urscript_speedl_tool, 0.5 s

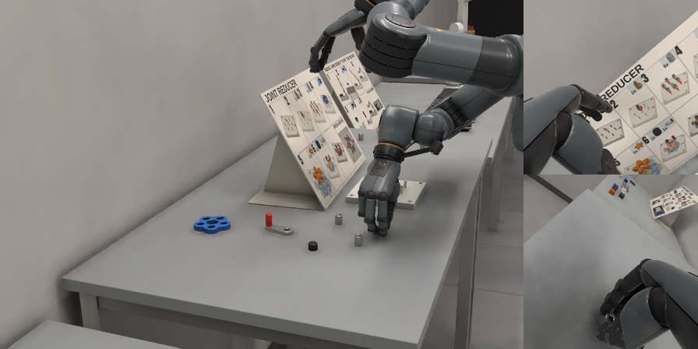R 232 533 1281, 0 100 0, -56 0 -83, 10, tips 16 31 124, 24 58 125, 6 57 125, -13 40 66. L 178 239 1525, 0 100 0, 91 0 -40, 96, tips 17 13 122, 29 -106 123, 6 -107 125, -18 -107 121. Camera 1373, -1 31 95, 100 3 0

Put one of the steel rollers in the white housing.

speedl(in_tool([0.001, -0.006, -0.024, 0.00, 0.00, 0.00]), a=5) # right
rq_move(255) # right
set_thumb([0.002, 0.021, -0.005]) # right
set_index([0.000, -0.010, -0.003]) # right
set_middle([0.000, -0.001, -0.004]) # right
set_ring([0.000, 0.000, -0.010]) # right
speedl(in_tool([0.000, 0.000, 0.000, 0.00, 0.00, 0.00]), a=5) # left
rq_move(0) # left
set_thumb([0.000, 0.000, 0.000]) # left
set_index([0.000, 0.000, 0.000]) # left
set_middle([0.000, 0.000, 0.000]) # left
set_ring([0.000, 0.000, 0.000]) # left
